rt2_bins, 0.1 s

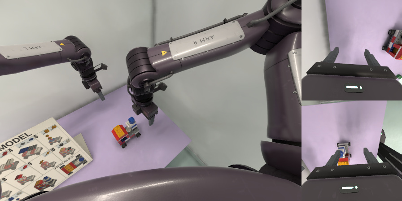R 377 -10 224, 0 0 -100, -84 -54 0, 75. L 586 245 172, -1 0 -100, -84 -54 1, 83. Base. Camera 130 -7 668, 60 -7 -80, -12 -99 0

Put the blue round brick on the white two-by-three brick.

0 123 113 129 128 128 128 22 128 128 128 128 128 128 22 128 128 128
